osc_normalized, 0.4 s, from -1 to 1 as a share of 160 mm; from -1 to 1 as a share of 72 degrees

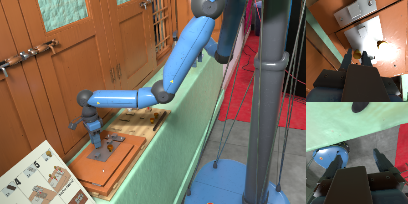R 379 -481 133, 0 0 -100, 0 -100 0, 94. L 526 427 72, 0 0 -100, -87 49 0, 31. Base. Camera -230 1166 791, 45 -76 -47, -88 -47 -9

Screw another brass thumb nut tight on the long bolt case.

[0.000, 0.000, 0.000, 0.000, 0.000, 0.000, -1.00, 0.000, 0.000, -0.003, 0.000, 0.000, 0.691, 0.35, 0.000, 0.000, 0.000]
